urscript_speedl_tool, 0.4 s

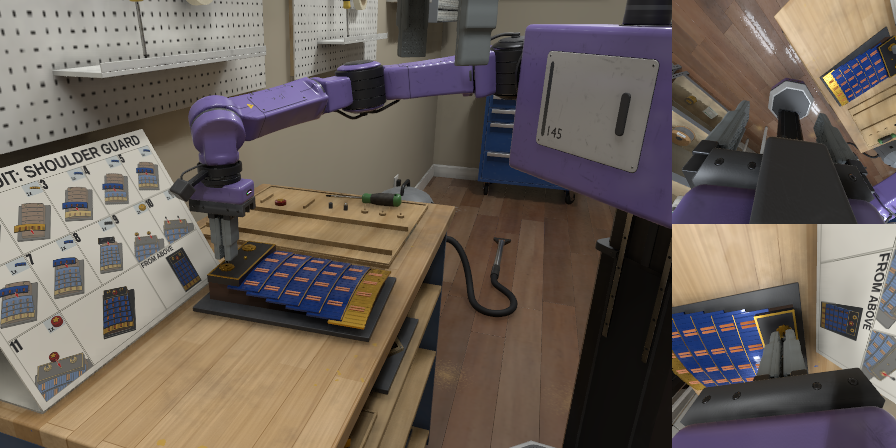R -182 370 829, 0 100 0, -96 0 29, 8. L 95 28 522, 0 100 0, -36 0 93, 94. Base. Camera 462, 0 36 93, 100 -1 0

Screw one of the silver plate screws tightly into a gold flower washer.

speedl(in_tool([0.000, 0.001, 0.008, 0.00, 0.00, 0.00]), a=5) # right
rq_move(240) # right
speedl(in_tool([0.000, 0.000, 0.000, 0.00, 0.00, 0.00]), a=5) # left
rq_move(0) # left
set_base([0.000, 0.000, 0.000])
